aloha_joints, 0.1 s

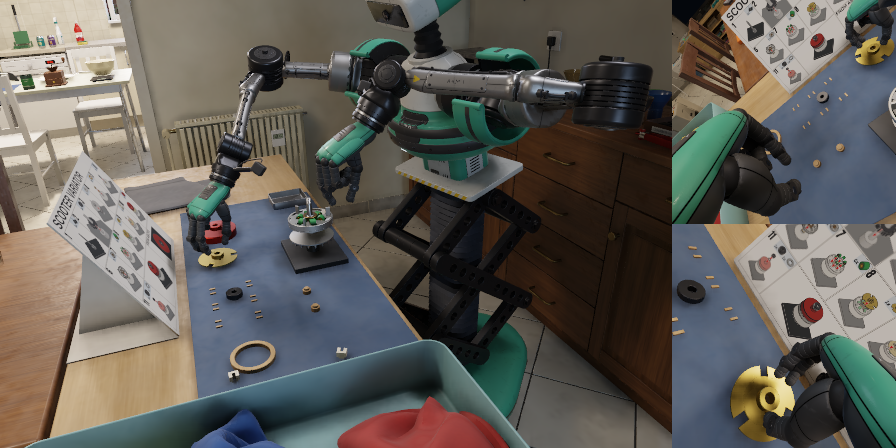R joints 115 38 -121 96 64 -41 60, 615 -110 56, 0 1 -100, 96 26 0, 37, tips 15 21 124, 24 73 125, 6 73 125, -10 40 66, -22 39 60. L joints 139 73 -112 132 81 -67 44, 461 193 222, -1 3 -100, -95 30 2, 8, tips 15 -30 125, 15 -63 126, 6 -43 74, -10 -41 66, -22 -39 59. Torso joints 176. Base. Camera 913 922 572, -47 -78 -43, -84 54 -6
[2.421, 1.273, -1.955, 2.300, 1.418, -1.165, 0.765, 0.08, 0.015, -0.030, 0.125, 0.015, -0.063, 0.126, 0.006, -0.043, 0.074, -0.010, -0.041, 0.066, -0.022, -0.039, 0.059, 2.004, 0.660, -2.104, 1.673, 1.115, -0.715, 1.044, 0.39, 0.015, 0.021, 0.124, 0.024, 0.073, 0.125, 0.006, 0.073, 0.125, -0.010, 0.040, 0.066, -0.022, 0.039, 0.060, 0.176, 0.000, 0.000, 0.000]

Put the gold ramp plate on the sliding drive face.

[2.452, 1.417, -1.949, 2.209, 1.516, -1.188, 0.499, 0.09, 0.015, -0.030, 0.125, 0.015, -0.063, 0.126, 0.006, -0.043, 0.074, -0.010, -0.041, 0.066, -0.022, -0.040, 0.059, 2.006, 0.662, -2.104, 1.675, 1.113, -0.716, 1.044, 0.39, 0.015, 0.020, 0.124, 0.024, 0.073, 0.125, 0.006, 0.073, 0.125, -0.010, 0.040, 0.066, -0.021, 0.039, 0.059, 0.176, 0.000, 0.000, 0.000]
